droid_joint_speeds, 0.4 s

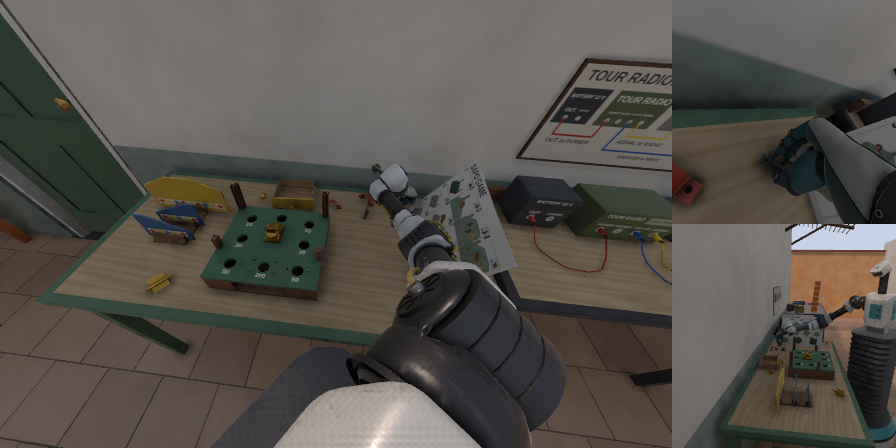R joints 22 49 48 9 -68 78, 349 -755 25, 1 0 -100, -14 -99 0, 15, tips 15 31 124, 24 63 125, 6 61 125, -10 40 66, -21 39 60. Torso joints 326. Base. Head -46 46. Camera 71 -64 665, 45 -50 -74, -72 -70 3

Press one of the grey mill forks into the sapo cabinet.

[0.00, 0.00, 0.00, 0.00, 0.00, 0.00, 0.97, 0.001, 0.015, 0.000, 0.000, -0.015, 0.000, 0.000, -0.019, 0.000, 0.000, 0.000, 0.000, 0.000, 0.000, 0.000, 0.000, 0.000, 0.000, 0.000, 0.00, 0.00]
